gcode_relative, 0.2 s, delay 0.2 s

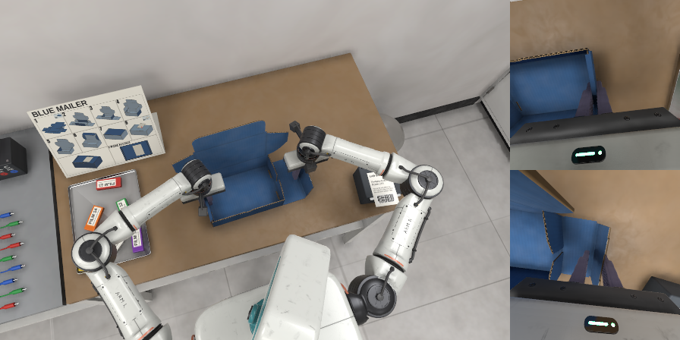R 462 -251 35, 0 0 -100, 0 -100 0, 28. L 466 73 34, 1 1 -100, 0 100 1, 9. Base. Camera 97 40 1181, 35 -12 -93, -31 -95 1

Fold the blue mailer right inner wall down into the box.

T1 G91 G1 X0.1 Y-0.6 Z0.5 A0.0 B-0.1 C0.0 S0.0
T2 G91 G1 X0.0 Y0.0 Z0.0 A0.0 B0.0 C0.0 S6.7
